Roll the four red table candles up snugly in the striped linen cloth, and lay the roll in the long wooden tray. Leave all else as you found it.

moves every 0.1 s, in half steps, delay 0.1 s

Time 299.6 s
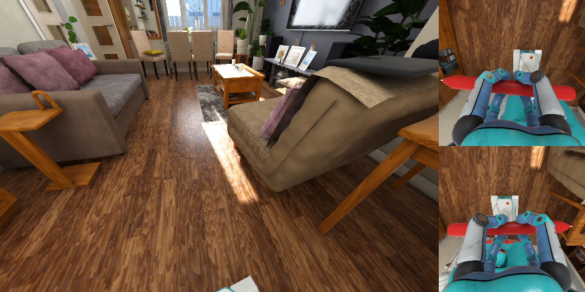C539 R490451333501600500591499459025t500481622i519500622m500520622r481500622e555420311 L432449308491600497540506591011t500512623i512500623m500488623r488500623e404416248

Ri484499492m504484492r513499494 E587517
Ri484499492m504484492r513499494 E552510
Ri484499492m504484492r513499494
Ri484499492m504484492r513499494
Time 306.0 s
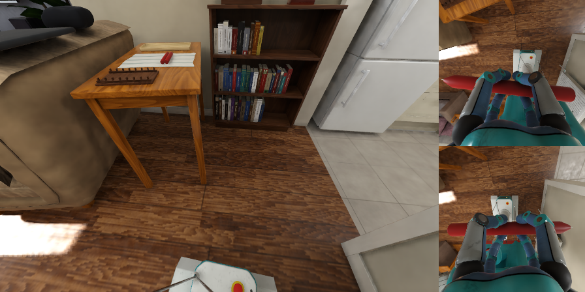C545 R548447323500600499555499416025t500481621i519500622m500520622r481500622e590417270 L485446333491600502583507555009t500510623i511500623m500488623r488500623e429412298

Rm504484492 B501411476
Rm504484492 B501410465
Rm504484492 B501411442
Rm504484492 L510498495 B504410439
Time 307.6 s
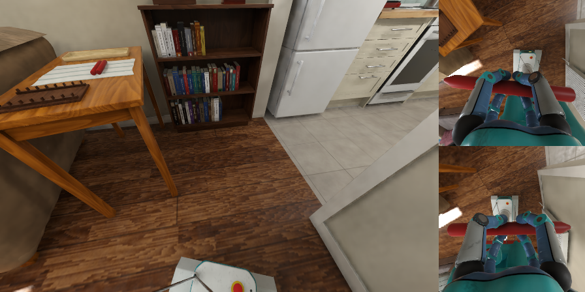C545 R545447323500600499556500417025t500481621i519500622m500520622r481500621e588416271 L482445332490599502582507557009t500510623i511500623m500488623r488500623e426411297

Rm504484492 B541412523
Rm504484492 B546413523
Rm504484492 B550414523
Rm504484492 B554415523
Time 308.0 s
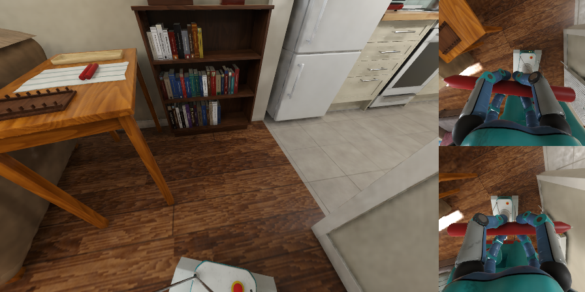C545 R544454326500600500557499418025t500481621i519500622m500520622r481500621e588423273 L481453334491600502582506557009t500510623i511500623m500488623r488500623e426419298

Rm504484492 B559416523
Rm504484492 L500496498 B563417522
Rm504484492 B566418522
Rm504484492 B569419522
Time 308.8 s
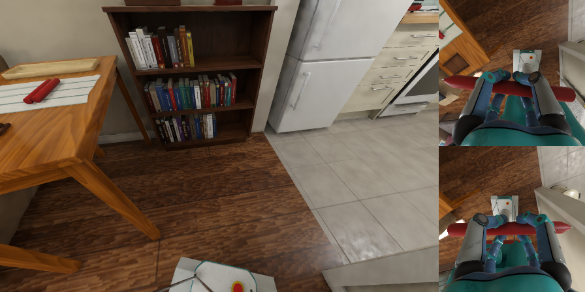C545 R546448324500600500556499417025t500481621i519500622m500520622r481500621e590418275 L483447333491600502582506556009t500510623i511500623m500488623r488500623e428413301

Rm504484492 B578425523
Rt501509496m504484492 B578426522
Rt501509496m504484492 B578428522
Rt501509496m504484492 B578429523
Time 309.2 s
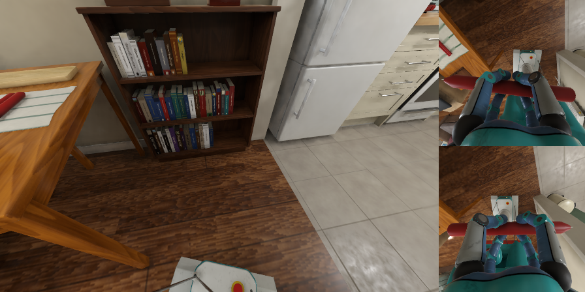C546 R544451323500600499557499418025t500481621i519500622m500520622r481500621e589420274 L481449331491600502582507558009t500510623i511500623m500488623r488500623e427416298

Rt501509496m504484492 B577430523
Rt501509496m504484492 B575431523
Rt501509496m504484492 B573433523
Rt501509496m504484492 B570434523
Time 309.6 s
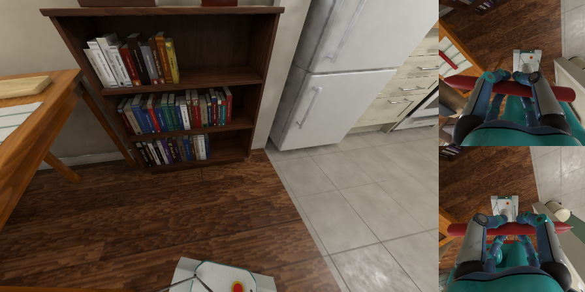C545 R547448325500600499555499417025t500481621i519500622m500520622r481500621e590417272 L484447335491600502583507556009t500510623i511500623m500488623r488500623e429413299

Rt501509496m504484492 B567435523
Rt501509496m504484492 L498496496 B565436523
Rt501509496m504484492 B561437523
Rt501509496m504484492 B556437523
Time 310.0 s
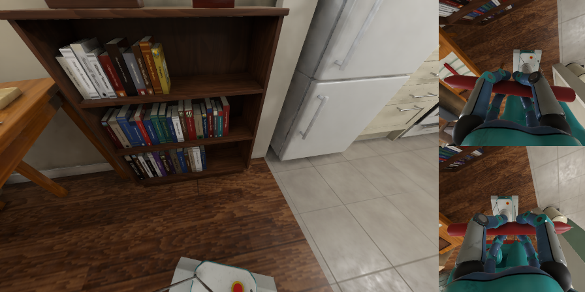C545 R544452318500600499557499418025t500481621i519500622m500520622r481500621e588421269 L481451327491600502582506557009t500510623i511500623m500488623r488500623e426417294

Rt501509496m504484492 B552438523
Rt501509496m504484492 B548439523
Rt501509496m504484492 B543439523
Rt501509496m504484492 B537440523
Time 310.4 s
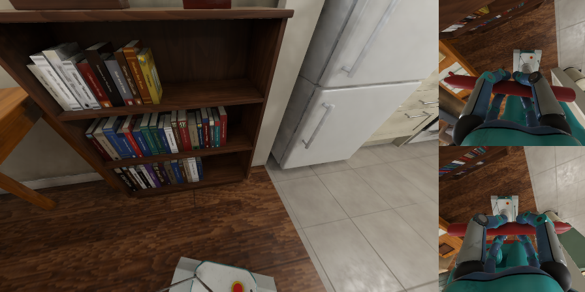C544 R544443323500600499557499418025t500481621i519500622m500520622r481500621e588413271 L480442332491600502582507557009t500510623i511500623m500488623r488500623e425408295

Rt501509496m504484492 B532440523
Rt501509496m504484492 B526441523
Rt501509496m504484492 B520441523
Rt501509496m504484492 B515441523
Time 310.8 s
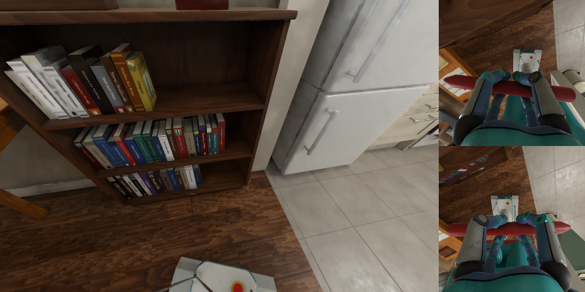C545 R546448323500600499557499418025t500481621i519500622m500520622r481500621e590417272 L483447332491600502582507557009t500510623i511500623m500488623r488500623e428413296

R498496496t501509496m504484492
Rt501509496m504484492
Rt501509496m504484492
R500494496t501509496m504484492 L500498498
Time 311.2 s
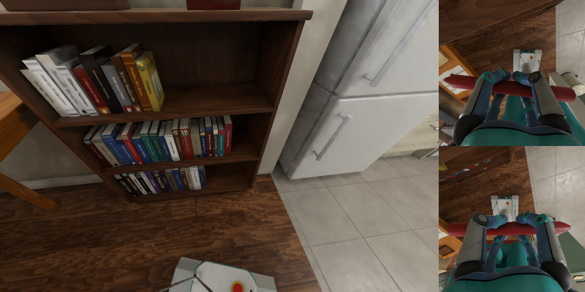C545 R541445323500600499559499419025t500481621i519500622m500520622r481500621e586415272 L478444330491600502580507559009t500510623i511500623m500488623r488500623e424410292

R512498498t501509496m504484492
Rt501509496m504484492
Rt501509496m504484492
R494496496t501509496m504484492
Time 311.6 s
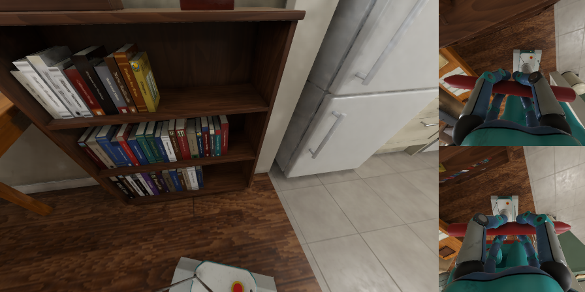C545 R546450326500600499557499418025t500481621i519500622m500520622r481500621e589419273 L483449335491600502582507557009t500510623i511500623m500488623r488500623e427415298

Rt501509496m504484492
Rt501509496m504484492
Rt501509496m504484492 B500500499
Rt501509496m504484492 B504500504
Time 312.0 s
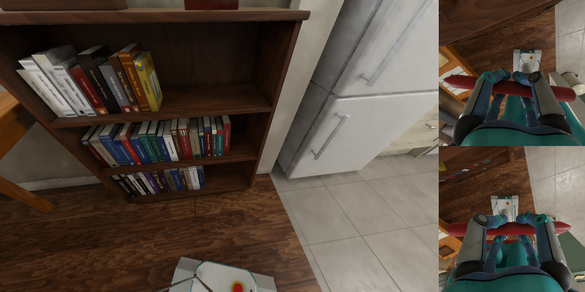C545 R545450326500600499557499418025t500481621i519500622m500520622r481500621e589419273 L482449335491600502582507557009t500510623i511500623m500488623r488500623e427415298

Rt501509496m504484492 B512500523
Rt501509496m504484492 L498498504 B520500546
R492502512t501509496m504484492 L492504512 B525501565
Rt501509496m504484492 B528502574
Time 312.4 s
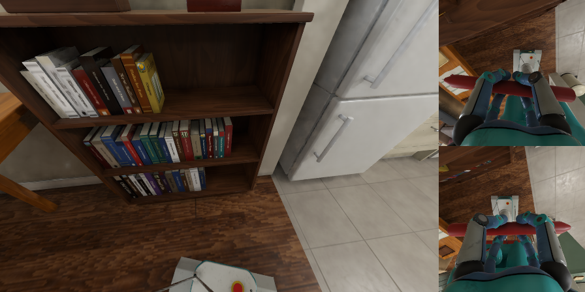C545 R541445326500600500559500419025t500481621i519500622m500520622r481500621e587415275 L478444333491600502580507559009t500510623i511500623m500488623r488500623e424410295

Rt501509496m504484492 L500494494 B530505575
Rt501509496m504484492 B532508569
Rt501509496m504484492 B532510560
Rt501509496m504484492 B528512546
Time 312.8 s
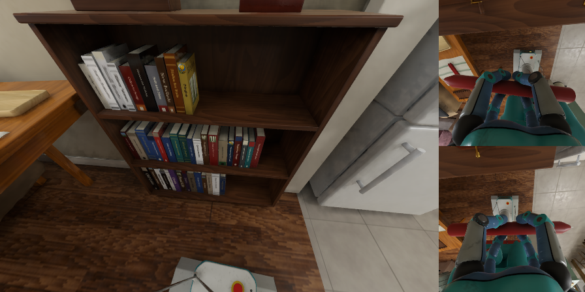C544 R544450327500600500559499419025t500481621i519500622m500520622r481500621e590420276 L481449333491600502580506560009t500510623i511500623m500488623r488500623e427415296

Rt501509496m504484492 L502494496 B524514527
Rt501509496m504484492 B518516514
R503496494t501509496m504484492 L505494497 B511518500
Rt501509496m504484492 L501496494 B504519488
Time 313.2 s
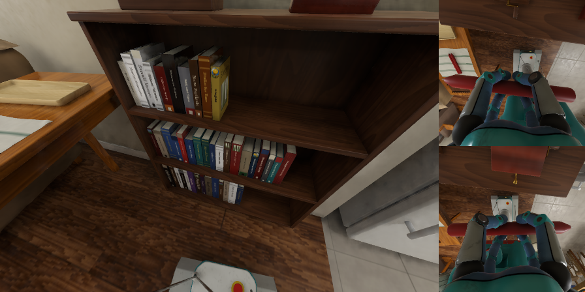C545 R544449324500600499558499419024t500481621i519500622m500519622r481500621e588418272 L480448332491600502581507558009t500510623i511500623m500488623r488500623e426414294

R502494492t501509496m504484492 B501519492
Rt501509496m504484492 B502518512
Rt501509496m504484492 B504518526
R494500504t501509496m504484492 B506519531
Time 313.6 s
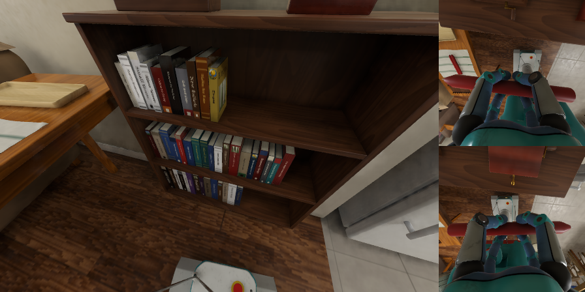C545 R544448323500600500558500419024t500481621i519500622m500519622r481500621e588418272 L480447331491600502581506558009t500510623i511500623m500488623r488500623e425414294

Rt501509496m504484492 B507520535
Rt501509496m504484492 L500496498 B509521536
Rt501509496m504484492 B510523542
Rt501509496m504484492 B511525543
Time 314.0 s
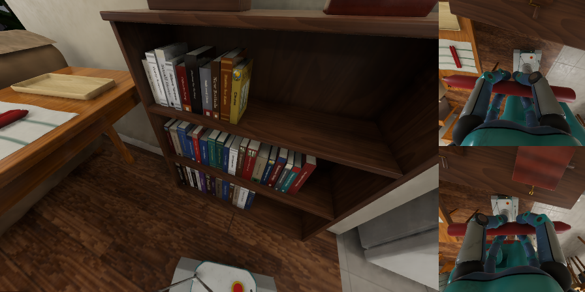C545 R544447328500600499557499418024t500481621i519500622m500519622r481500621e587417279 L481446337491600502582507557009t500510623i511500623m500488623r488500623e424412299

Rt501509496m504484492 B513527546
R500496500t501509496m504484492 B515529548
Rt501509496m504484492 B516531551
R498498500t501509496m504484492 B516533554
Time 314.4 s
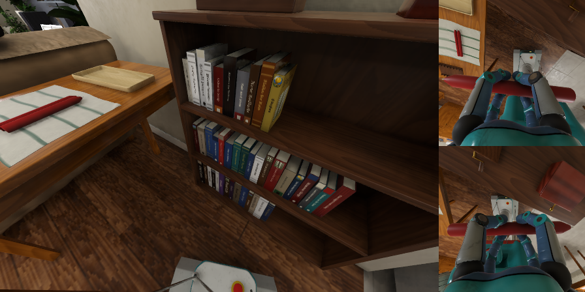C546 R544449323500600500560499420024t500481621i519500622m500519622r481500621e590418273 L481448329491600502579506561009t500510623i511500623m500488623r488500623e427414290

Rt501509496m504484492 L498496500 B517535556
Rt501509496m504484492 L498496498 B517538556
Rt501509496m504484492 B517540558
Rt501509496m504484492 B517542558
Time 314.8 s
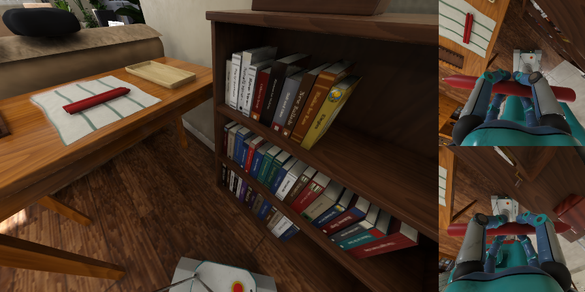C544 R543449330500600499559499419024t500481621i519500622m500519622r481500621e588419279 L480448336491600502580506560009t500510623i511500623m500488623r488500623e426414298

Rt501509496m504485492 B516545557
Rt501509496m504485492 L500496500 B515547554
Rt501509496m504485492 B515550551
Rt501509496i483499492m504485493 B514552547
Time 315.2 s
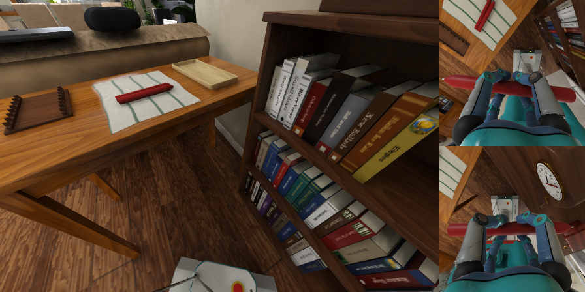C545 R544448325500600499557499418024t500481621i519500622m500519621r481500621e587417276 L481446333491600502582506558009t500510623i511500623m500488623r488500623e424413295

Rt501509496m504485493 B512555544
Rt501509496m504485493 B511557538
Rt501509496i484499492m504485493 B510559531
Rm504485493 B509561525
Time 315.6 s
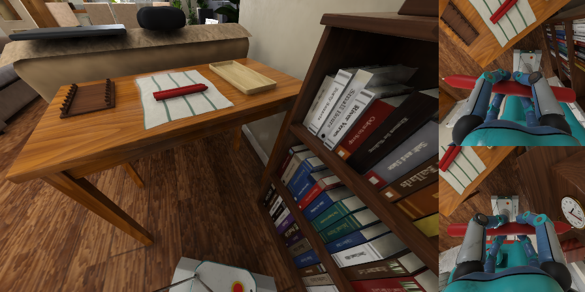C545 R543449329500600499559499419024t500481621i519500622m500519621r481500621e589419278 L480448336491600502580506559009t500510623i511500623m500488623r488500623e426414298

Rm504485493 B507563519
Rm504485493 B505565511
Rm504485493 B503566503
Rm504485493 B501568495
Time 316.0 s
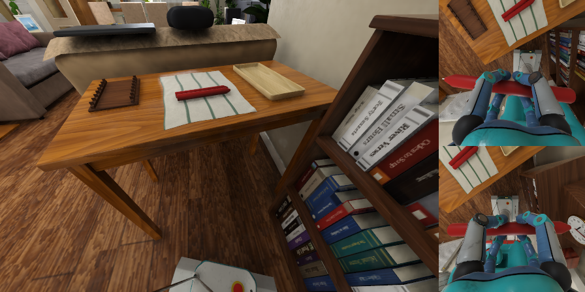C545 R540447324500600499558499419024t500481621i519500622m500519621r481500621e585416272 L477446332491600502581507558009t500510623i511500623m500488623r488500623e422412294

Rm504485493 B500569487
Rm504485493 B503569487
Rm504485493 B513569499
Rm504485493 B524570512
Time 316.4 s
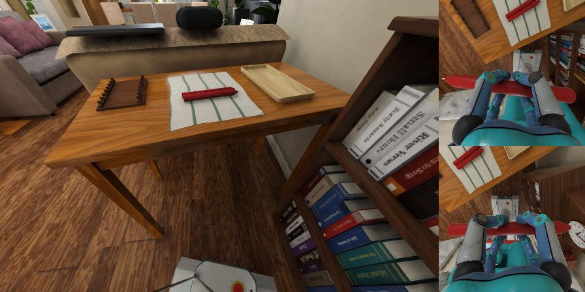C545 R540446323500600500558499418024t500481621i519500622m500519621r481500621e585415272 L477444331491600502581506558009t500510623i511500623m500488623r488500623e422411294

Rm504485493 B527569516
Rm504485493 B521569508
Rm504485493
Rm504485493
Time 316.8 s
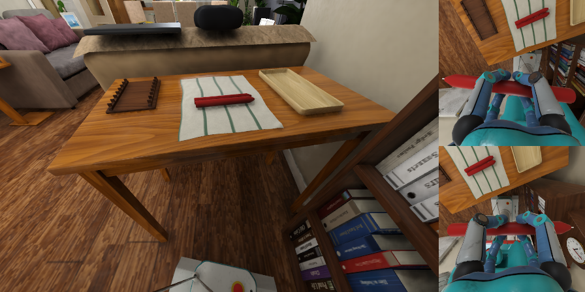C545 R546450323500600499558499418024t500481621i519500622m500519621r481500621e590419272 L483449331491600501581507558009t500510623i511500623m500488623r489500623e427415293

R504490486m504485493 L504494486
Rm504485493
Rt501508496m504485493
Rt501508496m504485493
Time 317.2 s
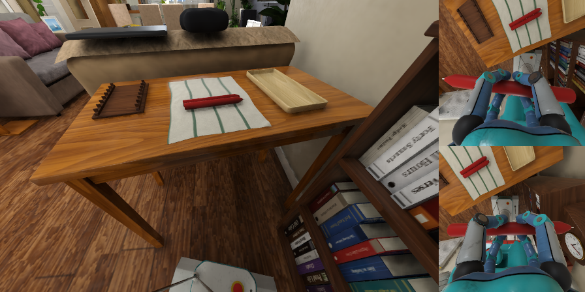C545 R543448325500600500558500419024t500481621i519500622m500519621r481500621e587418274 L480447333490600502581507559009t500510623i511500623m500488623r489500623e425413296

Rm504485493
Rm504485493
Rm504485493
Rt501508496m504485493
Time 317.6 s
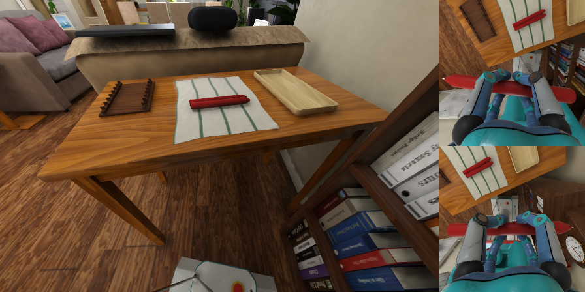C545 R547449319501600499554499416024t500481621i519500622m500519621r481500621e590418265 L485448330491600502584506555009t500510623i511500623m500488623r489500623e428414295

Rt501508496m504485493 B503500505
Rt501508496m504485493 B512500507
R510498504t501508496m504485493 B523501521
R504504508t501508496i483500491m504485493 B533503540
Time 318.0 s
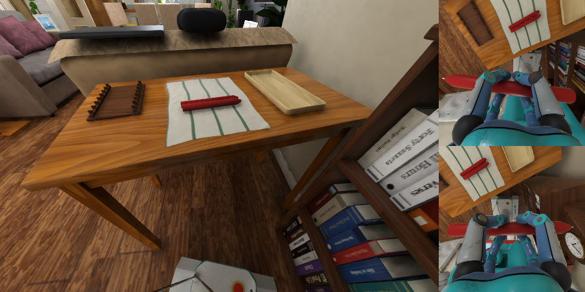C545 R544448322500600500558500418024t500481621i519500622m500519621r481500621e589418272 L481448331491600502581506558009t500510623i511500623m500488623r489500623e427414295

Rm504485493 L486500501 B543504528
R504496500m504485493 B551505532
Ri484500492m504485493 B555506537
R493498503m504485493 B554507537
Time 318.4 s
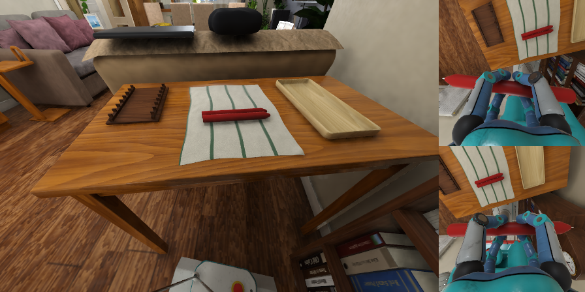C545 R546447328500600500559500419024t500482621i518500621m500519621r481500621e591417278 L483446335491600502580506559009t500510623i511500623m500488623r489500623e428413298

Rm504485493 B549508530
Rm504485493 B540509516
R505494493m504485493 L505492493 B527510502
R502494490t501508497m504485493 B513511489
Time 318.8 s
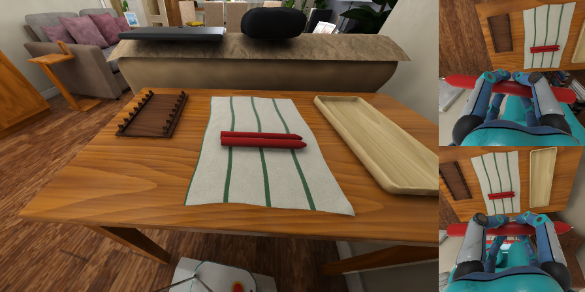C545 R545449321501600499557499418024t500482621i518500621m500519621r481500621e588418271 L482448330491600502582507557009t500510623i511500623m500488623r489500623e426414294

Rt501508497m504485493
Rm504485493
Rt501508496m504485493
Rt501508496m504485493 L496500502
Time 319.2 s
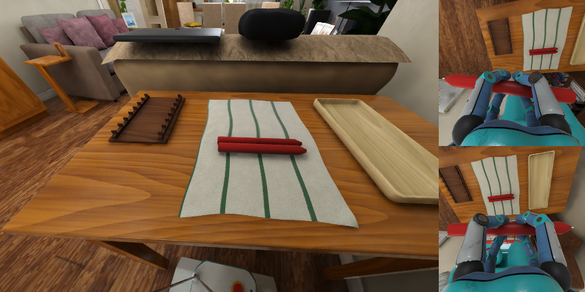C545 R545449323500600500557500418024t500481621i518500621m500519621r481500621e588419271 L481448332491600502582506557009t500510623i511500623m500488623r489500623e426414296

Rt501508496m504485493
Rt501508496m504485493
Rt501508496m504485493
Rt501508496m504485493
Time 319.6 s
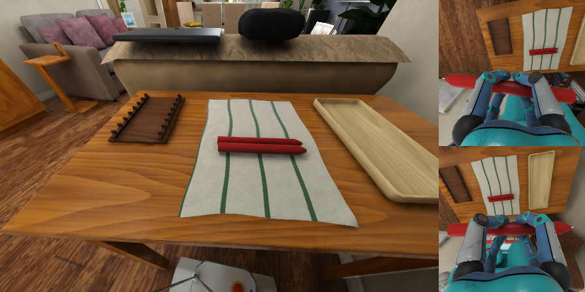C545 R544449324500600499557499418024t500482621i518500621m500519621r481500621e588419271 L481448332491600502582507557009t500510623i511500623m500488623r489500623e426415296

Rt501508496m504485493
R502498496t501508496m504485493 L502498498 B500500500
R516520484500498500500m504485493 L512526494500498500500
R534550470500494500500t501508497m504485494 L528562488500496500500
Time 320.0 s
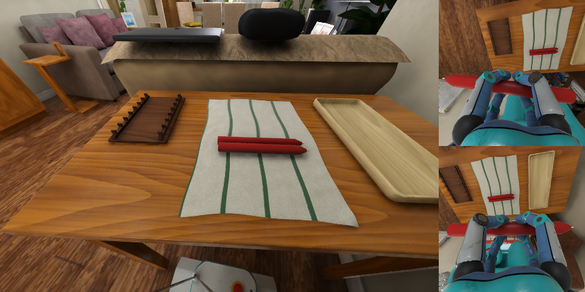C545 R544450324500600499557499418024t500482621i518500621m500519621r481500621e588419271 L481448333491600502582507557009t500510623i511500623m500488623r489500623e426415296

R548568464500494500500t501508497m504485494 L538582488500496500500
R552570462500494502500m504485493 L538582488500496498500
R550568460500494502500t501508496m504485493 L534582488500496498500
R548568458500494500500t501508496m504485493 L534584488500496498500
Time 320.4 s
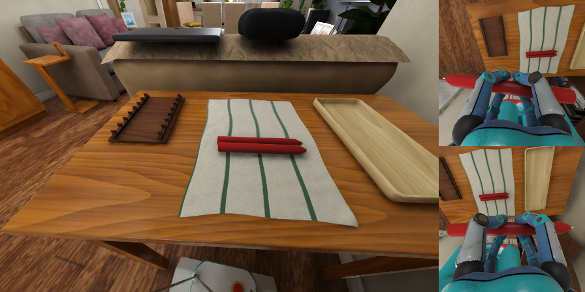C545 R554464317500600499560500420024t500482622i518500621m500519622r481500621e604425267 L488465331491600501580506559009t500510623i511500623m500488623r489500623e427420300

R548572460500494500500t501508496m504485493 L534584488500496498500
R548572460500494500500t501508496m504485493 L534582486500496498500
R540572458500494500500t501508496m504485493e550526464 L532580486500496500500e526528514
R532572456t501508496m504485493 L532582486500496500500e530532514
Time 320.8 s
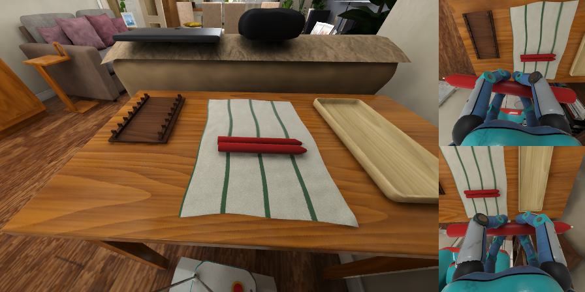C545 R564480308500600500564500423024t500482621i518500621m500519622r481500621e618432260 L496484328492600501578506562009t500510623i511500623m500488623r489500623e432427304

R524574456500498500500m504485493 L534582488500496498500e532536514
R520578460m504485493 L536582490500496498500
R516580460t501508497m504485493 L538578490500496498500
R514580458t501507497i483500492m505485493 L538574488
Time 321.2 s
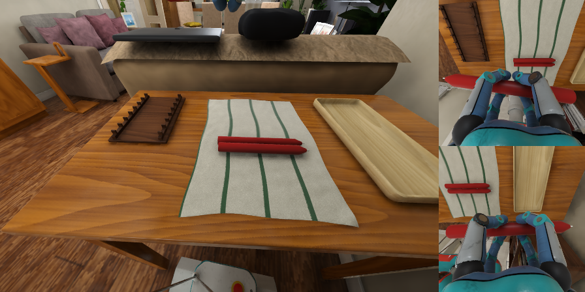C545 R570497299500600500566500424023t500482621i518500621m500519622r482500621e626438254 L504503326492600500576506564009t500510623i511500623m500488623r489500623e439435307

R512582458t500506498i490500496m500489495r508500497 L538572488
R512580460r505500499 L538572488502498500500
R510552472t500503500i497500500m500495499r503500500 L540570490
R504516488t500499502i501500502m500499501r499500502 L542568490
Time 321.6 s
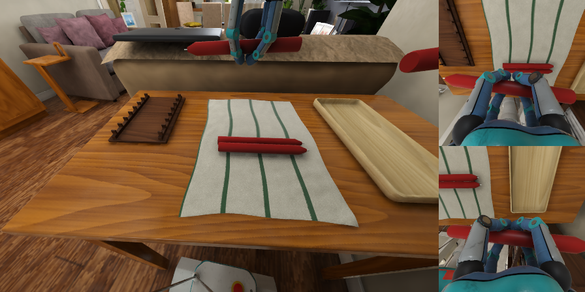C545 R573516291500600500565500424004t500490618i506500616m500508617r493500616e631446251 L512521324493600500575505566009t500510623i511500623m500488623r489500623e449445309

Rt500500501m500498500 L540568490
Rt500503499i497500499m500495498r503500499 L540568490
Ri496500498m500494497r505500498 L534564490
Rt500504499i495500498m500493497 L524558492
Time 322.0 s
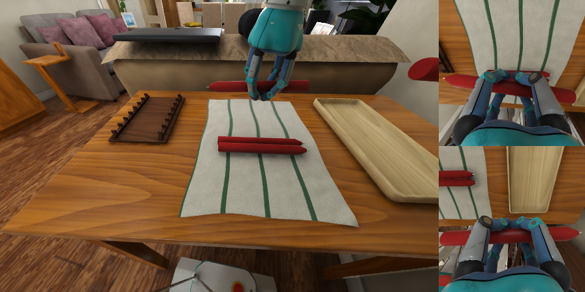C545 R574519289500600500565500424005t500490620i507500618m500509619r492500618e632447250 L522537322493600500575505566009t500510623i511500623m500488623r489500623e460457307

Ri495500498r505500498 L514548494
Rt500504499i494500498m500493497 L506540494
Rt500505498i493500497m500492496r506500497 L502524496
Rm500491495r507500496
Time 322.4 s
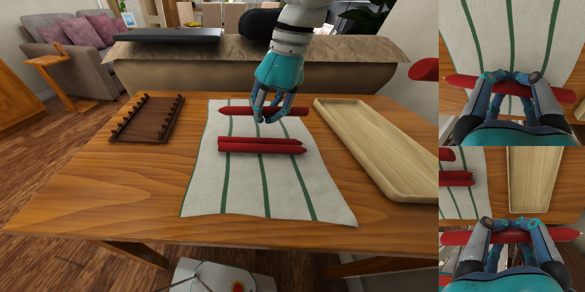C545 R574519289500600500565500424003t500491620i506500619m500508619r493500619e632447250 L525549321493600501575505566009t500510623i511500623m500488623r489500623e465465306

Rm500491496r507500497
Rt500504498i495500498m500493497r505500498 L500496498
Rt500503499i496500499m500494498r504500499
Rt500502499i497500499m500496498r503500499
R500494498t500501500i499500500m500497499r501500500
R500492498t500501500i501500500m500498499r500500501
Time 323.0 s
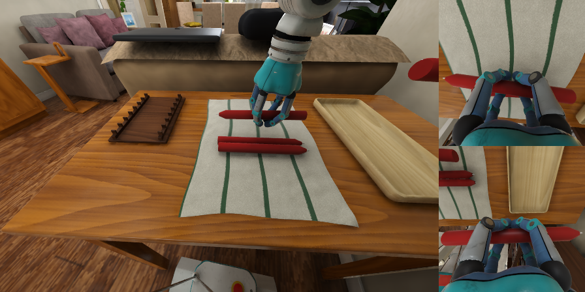C545 R574519289500600500565500424004t500491621i506500620m500508621r493500620e632447250 L525550321493600501575505566009t500510623i511500623m500488623r489500623e465466305

R500492498t500501500i501500501m500499500r499500501
Rt500500501i502500501m500500501r499500501
hold
Rr499500501
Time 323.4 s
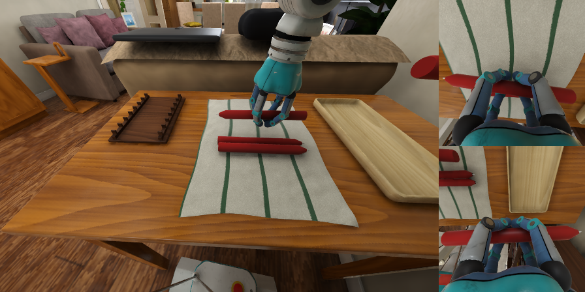C545 R574518289500600500565500424006t500490622i508500621m500509622r492500621e632447250 L525550321493600501575505566009t500510623i511500623m500488623r489500623e465466305

Ri501500501m500501500 L498498498
Ri501500501 L498508498500498496500
Ri501500501r499500500 L498520500498496492500
Rt500499500 L498524500498498492500
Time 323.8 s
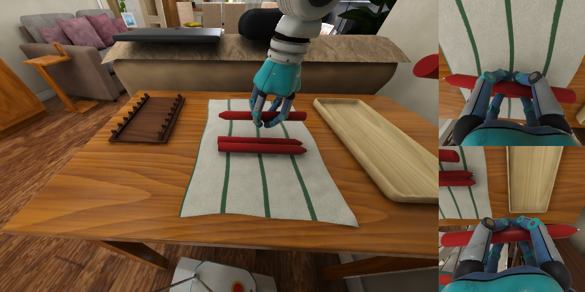C545 R574518289500600500565500424007t500490623i509500622m500510622r491500622e632447250 L525551321493600501575505566009t500510623i511500623m500488623r489500623e464467306

L498522500500498494500
Rr499500501 L498514500
Rt500499500i502500500m500501500r498500501 L498508500
Rt500499500 L500504498
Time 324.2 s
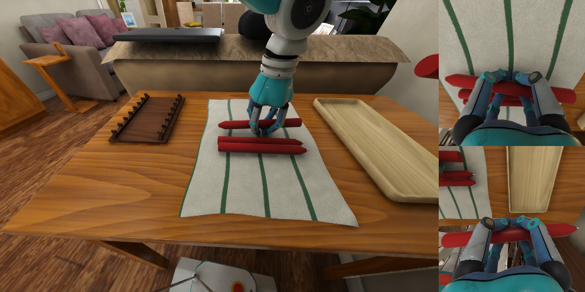C545 R574518289500600500565500424008t500489623i510500622m500511622r490500622e632447250 L525556321498600500574502567009t500510623i511500623m500488623r489500623e463470306

Ri502500500
hold
hold
hold
hold
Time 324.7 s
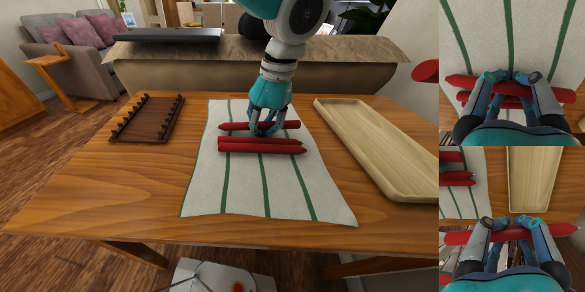C545 R574518289500600500565500424010t500488623i512500622m500512623r488500623e632447250 L525558321498600500574501567009t500510623i511500623m500488623r489500623e463471306

Lt500502500i502500500m500498500r498500500
Lt500503500i503500500m500497500r497500500
Lt500504500i505500500m500495500r495500500
Lt500503500
Li502500500m500498500
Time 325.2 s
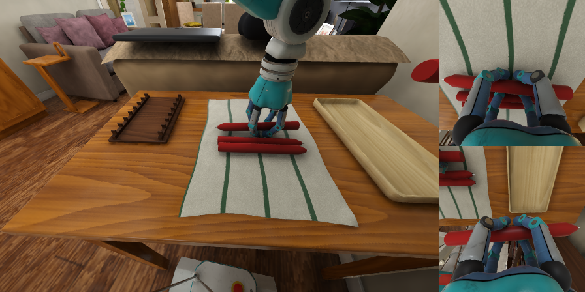C545 R574518289500600500565500424010t500488623i512500623m500512623r488500623e632447250 L525558321498600500574501567016t500514623i515500623m500484623r485500623e463471306

Lr499500500
Lt500504500i503500500m500497500r497500500
Li504500500
Lt500504500
